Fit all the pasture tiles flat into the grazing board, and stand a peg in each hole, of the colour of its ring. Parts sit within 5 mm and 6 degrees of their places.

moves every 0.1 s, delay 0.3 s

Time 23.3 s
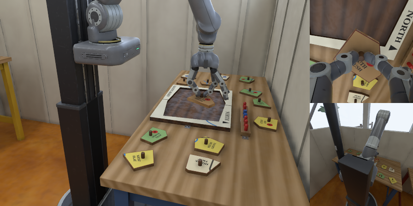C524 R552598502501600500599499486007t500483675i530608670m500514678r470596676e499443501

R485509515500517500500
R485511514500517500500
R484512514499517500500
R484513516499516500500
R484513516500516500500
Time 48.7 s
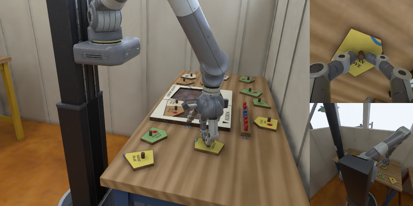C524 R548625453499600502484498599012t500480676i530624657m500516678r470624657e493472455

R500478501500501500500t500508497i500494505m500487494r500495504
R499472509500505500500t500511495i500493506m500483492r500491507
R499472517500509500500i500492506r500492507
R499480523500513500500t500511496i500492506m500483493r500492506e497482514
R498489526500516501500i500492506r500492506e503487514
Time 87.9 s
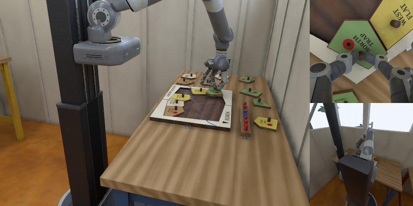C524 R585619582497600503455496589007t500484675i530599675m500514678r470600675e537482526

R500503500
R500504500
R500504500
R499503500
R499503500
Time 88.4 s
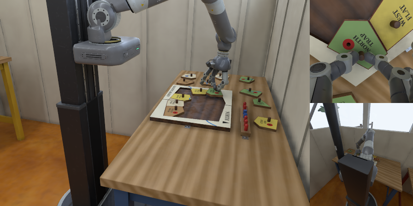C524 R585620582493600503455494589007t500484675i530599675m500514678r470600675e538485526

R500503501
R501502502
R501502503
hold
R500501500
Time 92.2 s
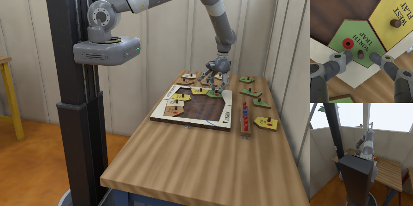C524 R585622583493600503455494589030t500472676i530624657m500526678r470622659e539487527

R511471476500505498500
R516478465501507498500
R518488460501509498500t500499500m500502500
R520494459500510498500
R521497460500511498500t500498500m500503500
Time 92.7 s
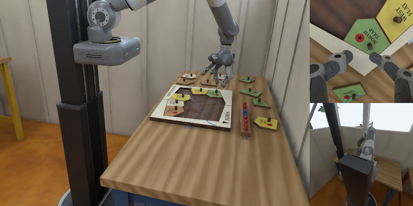C524 R589610576496600504460495591030t500472676i530625657m500526678r470625657e535478523

R519500459500512498500t500498500
R517500458500512498500t500497500m500502500
R518500457499512497500
R520500457499512497500t500497500m500503500
R520500458500512498500m500502500
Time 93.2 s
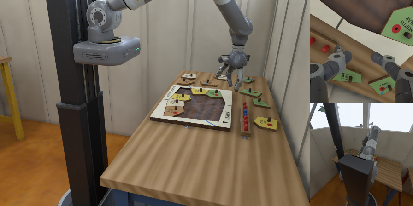C524 R600607553501600505480496598035t500470676i530625657m500528678r470625657e533476511

R520499457500512498500t500497500m500503500
R520499459499512497500
R519500460498511497500t500497500m500503500
R519501460499510497500
R520502459499510497500t500498500m500502500
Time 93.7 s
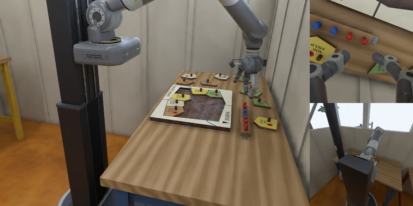C524 R612607529506600503503497600041t500466676i530625657m500532678r470625657e532478502

R519509459499510498500
R517517464499508498500e506523488
R513518473498505498500e505520490
R508513482499503498500e503513495
R503506492499502498500e501505499
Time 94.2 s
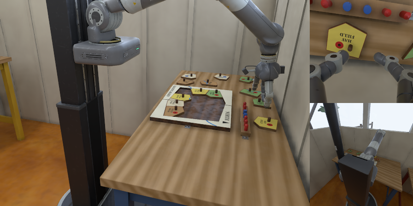C524 R623610507511599500523498597047t500464676i530625657m500534678r470625657e533485496

hold
hold
hold
R500504500
R500508500501500500500t500503500m500497500
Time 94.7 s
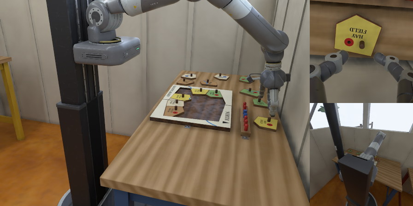C524 R627615500513599498527499596047t500464676i530625657m500534678r470625657e535492493

R500511501i500499501m500495499r500499501
R500511501i500501500m500497500r500500499
R499511501t500501500m500499500r500500499
R499509501t500504499i500498502m500495499r500498501
R499508500t500503500i500499501m500497500r500501500
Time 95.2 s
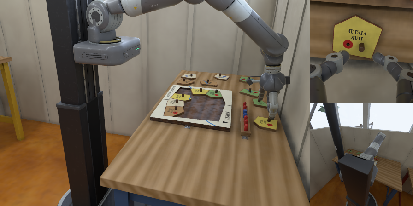C524 R627619500513599498527498596042t500466676i530624657m500531678r470624657e535494493

R500507500t500504500m500496500
R500505500t500504501i500501499m500497501
R500504500t500504500m500496500
R500503500t500504500m500496500
R500502500t500503499m500495499
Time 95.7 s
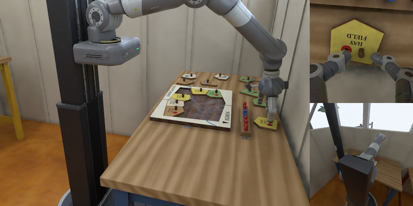C524 R626624500513599498527498596035t500469675i530624658m500528678r470625657e536497493

R500501500t500502500m500499500
Rt500503499i500501499m500495498r500499501
Rt500501500i500502498m500501500r500500499
Rt500502499i500501499m500496499r500499500
Rt500502500i500502498m500500501r500501499
Rt500503501m500497501
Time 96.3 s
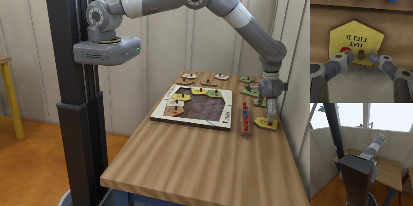C524 R626625500513599498527498596025t500474675i530623659m500522677r470625657e537498493

Rt500503501
Rt500503501m500496501
Rt500505500m500495500
Rt500505500m500495500
Rt500505500m500494500
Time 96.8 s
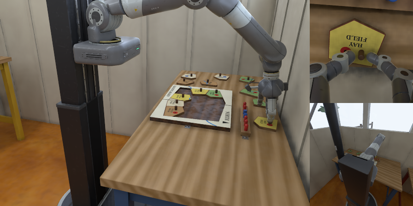C524 R626625500513599498527498596019t500477676i530622660m500519678r470622659e537498493

Rt500505500m500495500
Rt500502499m500496498
Rt500506497i500500499m500490495r500499501
Rt500510495i500496503m500484492r500495504
Rt500511495i500493506m500483492r500491507
Rt500511496i500493505m500483493r500491507
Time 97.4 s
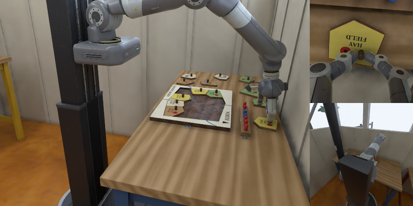C524 R626625500513599498527498596009t500482676i530622660m500514679r470623659e537498493

Ri500495503r500492506
Ri500496503r500492505
Ri500493504r500492505
Ri500493504r500493504
R500498500i500496502r500492504
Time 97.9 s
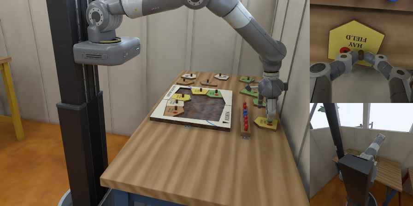C524 R626625500513599498527498596007t500483675i530611668m500513678r470613667e537498493

R499489500i500495502
R499478501i500495503r500494503
R497466502i500494503r500494503
R493462505i500495502
R481470513501499500500
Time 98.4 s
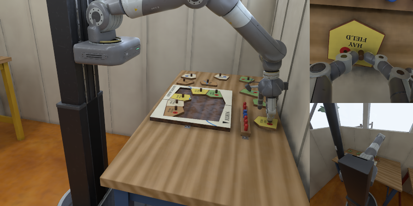C524 R626623500513599498527498596007t500483675i530603672m500513678r470601673e536497493

R469483521501498500500i500497501
R464492524
R464497525501498501500
R463500526501497501500
R461500525501497500500
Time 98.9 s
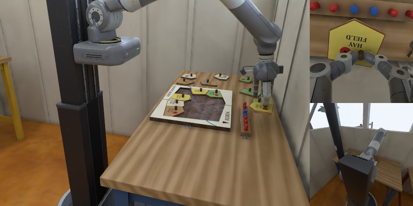C524 R618607506514599499526497597007t500483675i530596676m500513678r470595676e529479494

R460499525501497500500
R460500524500497501500
R461503525500498501500
R464507526501499501500
R467516523
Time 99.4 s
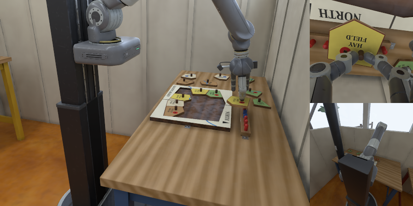C524 R597607520515599501521496598007t500483675i530595676m500513678r470595676e522465499

R471524519
R480524512501499501500
R491518506501498500500
R497509501
hold
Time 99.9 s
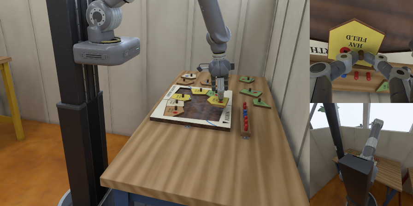C524 R577614533514599502519495598007t500483675i530595676m500513678r470595676e521459510

R499500500
hold
R500500500
R501501501499499502500e502503496
R501502502498498503500e503506496
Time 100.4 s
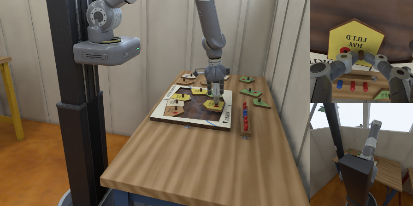C524 R575619535514599503517494598007t500483675i530595676m500513678r470595676e523461512

R500503501e503505499
R500504501
R500504501
R501504500
R501503499
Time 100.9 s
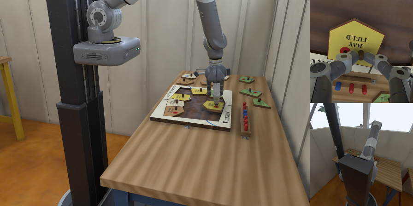C524 R575620535511599502516497599007t500483675i530595676m500513678r470595676e524463511

R500502499
R501502500
R501502500
R501502500
hold
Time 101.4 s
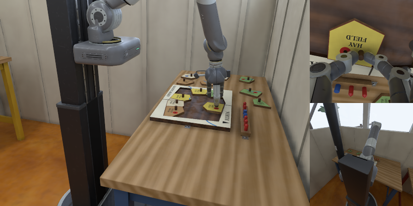C524 R575622535511599502516497599007t500483675i530595676m500513678r470595676e525465511

R500501500
hold
R500501500
hold
R499501500
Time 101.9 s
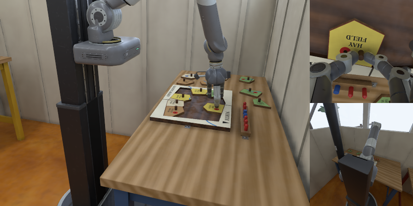C524 R576623535511599502516497599007t500483675i530595676m500513678r470595676e526466512

R499502500
R500500500
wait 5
R499500499
hold
hold
hold
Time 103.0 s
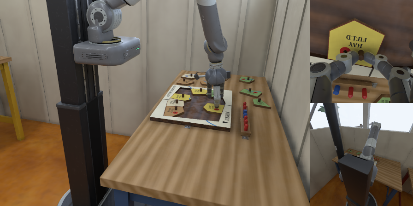C524 R576623535511599502516497599007t500483675i530595676m500513678r470595676e526466512

hold
Rt500505498m500491497
Rt500499500m500499500
Rt500498500m500501500
Rt500497500m500503500
Rt500497500m500503500
hold
Rt500499500i500504498m500502500r500504498
Ri500515492m500502500r500516491
R500499500t500497500i500517491m500505500r500519489
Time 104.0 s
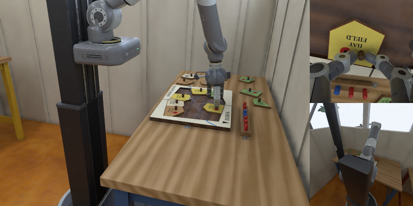C524 R575623535511599502516497599014t500479676i530595676m500517678r470595676e526466512

R500498499i500516490r500519488
R500497499t500494500i500516489m500507500r500515489
R500497500t500495500i500512490r500510492
R500497500i500509493m500503500r500506494
Rr500504497
Ri500502498
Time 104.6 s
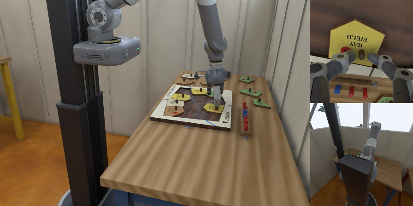C524 R575622535511599502516497599023t500476676i530615665m500523678r470618663e526465511

hold
Ri500500499
R500495500i500505496
R500487500500501502500i500505496
R500477499500501504500t500493500m500507500
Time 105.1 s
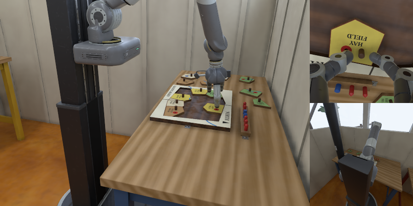C524 R575622535511599502516497599029t500473676i530622660m500526678r470625657e525465511

R501469498500500505500
R502465496500498505500t500493500m500507500
R503465493500495505500t500487500m500512500
R504470492500494505500t500493500m500506500
R502479493500494504500t500487500m500512500
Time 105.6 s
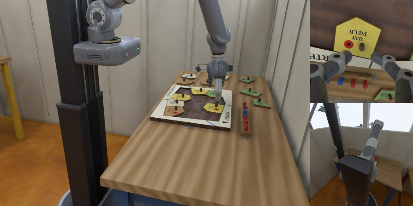C524 R575612534507600501517498599038t500468676i530625657m500530678r470625657e521460506

R501488495500496503500
hold
R500499500
hold
hold
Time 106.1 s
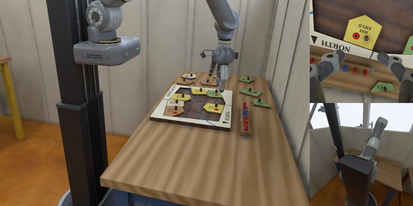C524 R576598531500600501507499600065t500455676i530625657m500543679r470625657e515456500

B500500501
B500500506
B500500513
B500500520
B500500526
B500500533
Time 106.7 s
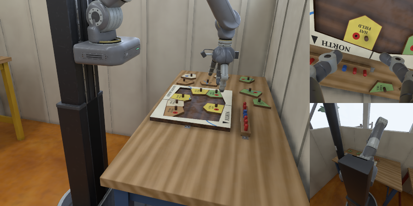C524 R576598532499600501507499600070t500452676i530625657m500546678r470625657e515456501

R500500501 B500500539
B500500544
B500500550
B500500555
B500500559
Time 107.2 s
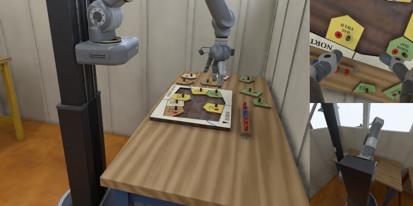C524 R575598548499600501495499600070t500452676i530625657m500546678r470625657e518456510

B500500564
R500500501 B500500568
B500500571
B500500575
B500500578
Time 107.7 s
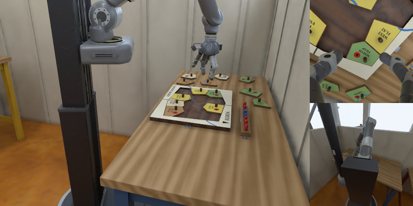C524 R568598578499600501474499596070t500452676i530625657m500546678r470625657e520456529

B500500580
B500500581
B500500582
R500499500501499500500 B500500582
B500500582
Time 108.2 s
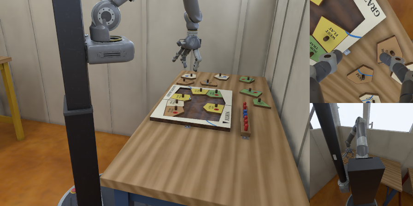C524 R548598615498600501447499585070t500452676i530625657m500546678r470625657e516456554

R500500499500500500500 B500500582
B500500581
B500500579
B500500577
B500500574
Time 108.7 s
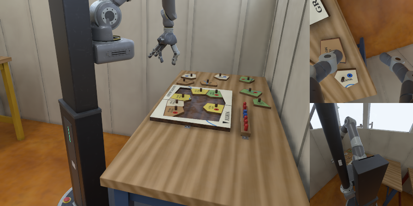C524 R515598647498600500422498563070t500452676i530625657m500546678r470625657e504456579

B500500571
B500500567
B500500563
B500500559
B500500554
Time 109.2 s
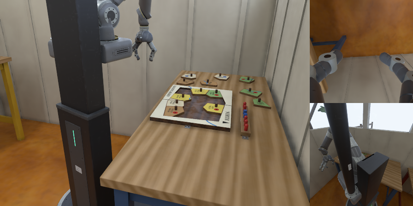C524 R477598665498600500407498538070t500452676i530625657m500546678r470625657e487456597

B500500548
R501500500 B500500542
B500500537
B500500531
B500500524
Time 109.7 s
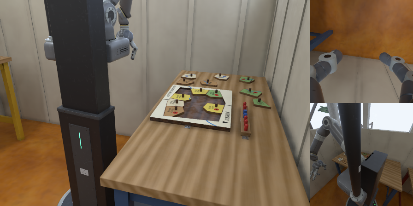C524 R446598671498600499401499517070t500452676i530625657m500546678r470625657e471456607

B500500517
R502500500 B500500511
hold
B505500501
B514500500
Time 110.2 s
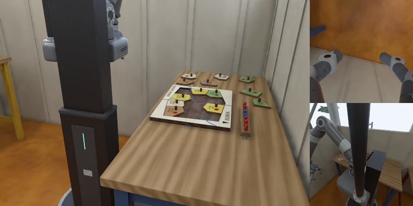C524 R431598672498600499400499506070t500452676i530625657m500546678r470625657e462456611

B524500500
B533500499
B542500499
R500500500 B550500500
B557500500
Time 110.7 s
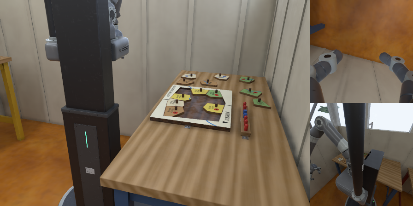C524 R431598677498600499400498505070t500452676i530625657m500546678r470625657e463456617

B561500500
B564500500
B566500500
B565500500
B563500500
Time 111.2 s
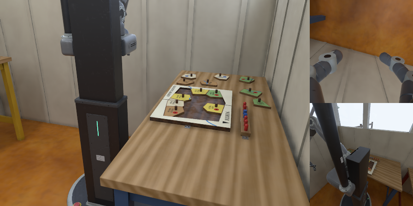C524 R439598705498600499400498505070t500452676i530625657m500546678r470625657e471456644

B559500500
B554500500
B548500500
B540500500
B530500500
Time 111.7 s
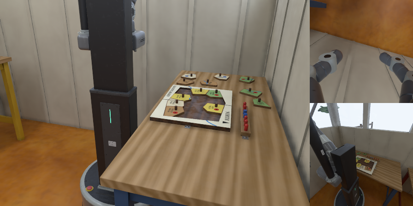C524 R449598739498600499400498505070t500452676i530625657m500546678r470625657e480456678

B520500500
B510500500
B503500498
B500500493
B500500486
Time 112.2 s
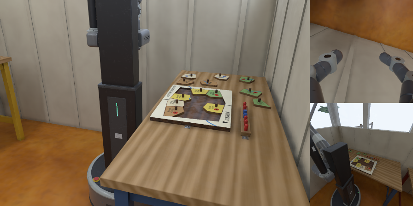C524 R454598759498600499400498505070t500452676i530625657m500546678r470625657e486456698

B500500480
R501500500500501500500 B500500473
B500500467
R501499500 B499500461
B499500455
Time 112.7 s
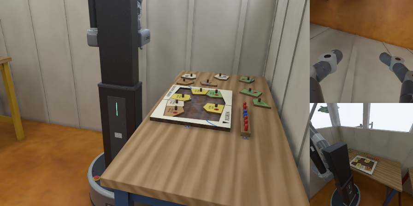C524 R460598759498600499400498509070t500452676i530625657m500546678r470625657e489456697

R501500500 B500500450
B500500445
B500500440
B500500435
R501500499 B500500432
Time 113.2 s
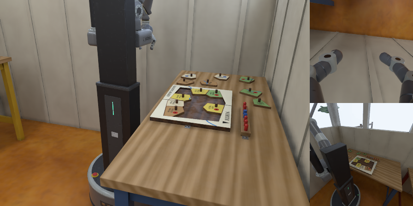C524 R483598757498600500403499525070t500452676i530625657m500546678r470625657e501456691

B500500428
B500500425
B500500423
B500500421
B500500419
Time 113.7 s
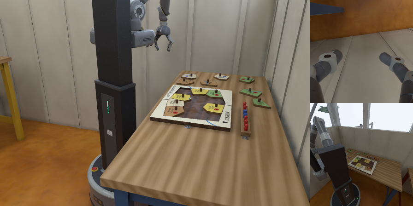C524 R518598746498600500413499549070t500452676i530625657m500546678r470625657e519456678

B500500418
B500500418
B500500417
B500500418
B500500420
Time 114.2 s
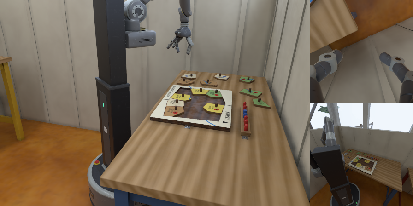C524 R554598722498600500432498573070t500452676i530625657m500546678r470625657e535456656

B500500421
B500500423
B500500427
B500500430
B500500433
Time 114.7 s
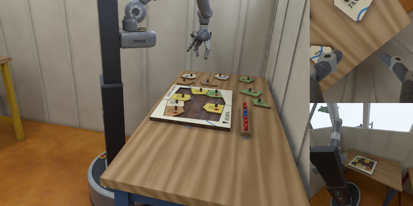C524 R582598686498600501458498591070t500452676i530625657m500546678r470625657e543456630

B500500437
B500500442
B500500448
B500500453
R500500501 B500500458
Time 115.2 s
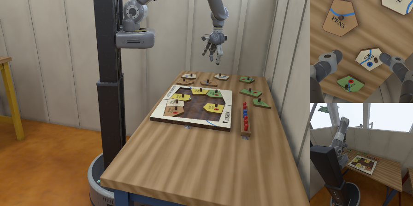C524 R597598650499600501484498599070t500452676i530625657m500546678r470625657e544456607

B500500463
B500500470
B500500477
R500499501 B500500483
R500499502 B500500489
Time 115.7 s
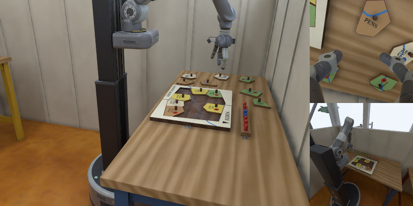C524 R600598626499600502502498600070t500452676i530625657m500546678r470625657e541456592

hold
hold
hold
R508501495500499500500 B500500500
R518502489500498500500t500501500m500499500
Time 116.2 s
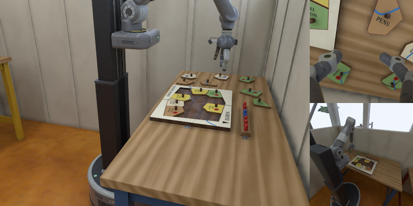C524 R601598618499600502508498600070t500452676i530625657m500546678r470625657e539456587

R527506483500497500500
R533508480500497500500t500504500m500496500
R535511479500497500500t500503500i500499501m500495499r500499501
R535514478500496500500t500503500i500499500m500497500r500500499
R535516479500496499500t500505500i500499500m500495500r500500499
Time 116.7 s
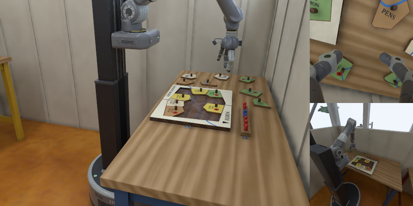C524 R608599614499600502504498600070t500452676i530625657m500546679r470625657e542460585

R535517481500497499500t500505500i500501499m500495500r500501499
R533520482500497499500t500505500m500495500
R530522483499496499500t500505500m500495500
R522517487499497499500t500501500m500499500r500499501
R514511492t500504499i500497502m500494499r500497502
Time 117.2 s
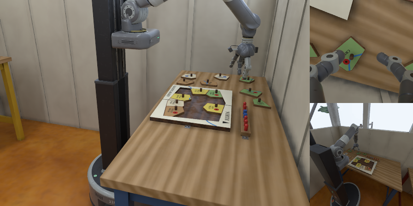C524 R628607602498600502498498600059t500457676i530624657m500539678r470624657e553477581

R507505496500499499500t500503500i500499500m500499500r500499500
Rt500504499i500499501m500494499r500499501
Rt500502500i500502499m500501500r500502499
hold
R499500500
